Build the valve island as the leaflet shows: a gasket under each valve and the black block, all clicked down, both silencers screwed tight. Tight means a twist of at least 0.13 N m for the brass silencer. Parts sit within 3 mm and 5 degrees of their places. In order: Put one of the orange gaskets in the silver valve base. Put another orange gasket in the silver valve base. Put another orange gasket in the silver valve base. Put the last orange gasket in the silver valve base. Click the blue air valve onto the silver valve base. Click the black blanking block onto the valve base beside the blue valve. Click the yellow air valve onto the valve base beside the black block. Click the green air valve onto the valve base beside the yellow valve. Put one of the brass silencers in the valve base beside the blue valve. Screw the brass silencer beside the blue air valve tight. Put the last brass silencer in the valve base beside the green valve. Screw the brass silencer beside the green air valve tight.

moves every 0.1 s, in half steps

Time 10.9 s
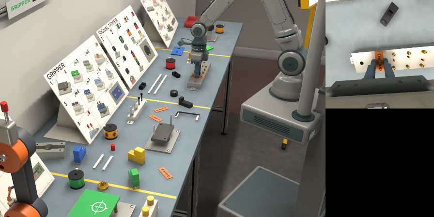C530 R540719703500600499529501596021e597596684

hold
hold
R500502500500500500515
R500502500500500500511
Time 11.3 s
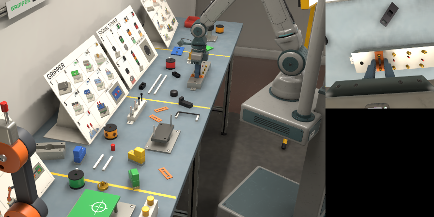C530 R540719703500600499529501596021e597596684

hold
hold
R500498500
R500488500
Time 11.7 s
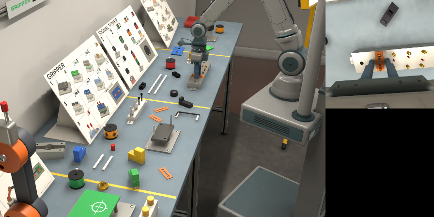C530 R540719703500600499529501596032e597596684

R499474498500498500500
R489452487500492500500
R476440468500484500500
R459452442500476500500
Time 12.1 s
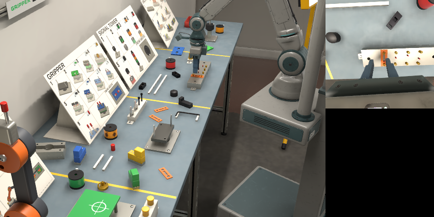C530 R537710700500600499523501597032e601594681

R449478420500470500504
R441496406500468500500
R439498402500468500497
R440498404500470500500
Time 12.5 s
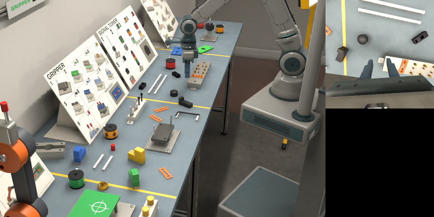C530 R524707680500600500499500600033e596595677

R441498408500470500500
R441500408498470501500
R441500406498468501500
R441502406500468500500
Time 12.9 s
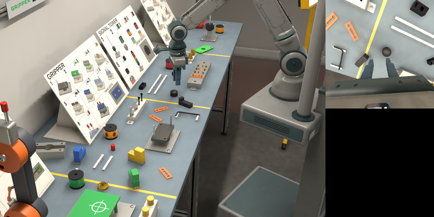C530 R512707661501600499477501597033e586600673

R441504408500470500500
R442506410500470500500
R445510413499470503500
R454528427499474503500
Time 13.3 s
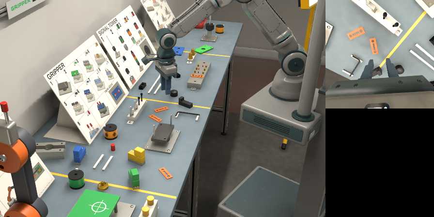C530 R500709642500600499457501590033e575608667

R465544448500482500500
R480548473500490500500
R492540490
R499522498
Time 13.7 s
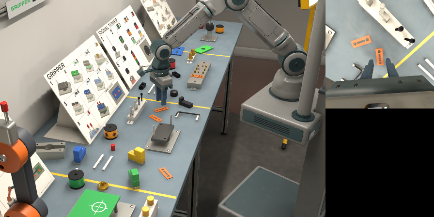C530 R497718637501600500451501587033e568615664

hold
hold
hold
R503516501
R502532499500502500500
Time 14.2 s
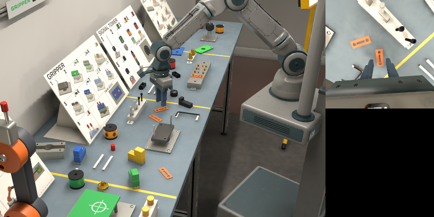C530 R496719637500600499451501587033e567615664

R503536501
R503526501
R505518502
R503512501
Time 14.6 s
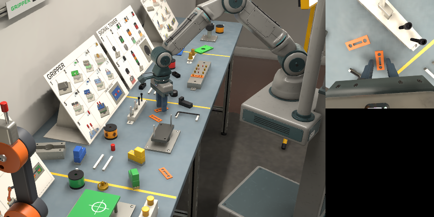C530 R497725637501600499452501588033e565617664

hold
hold
R500498500500500500467
hold
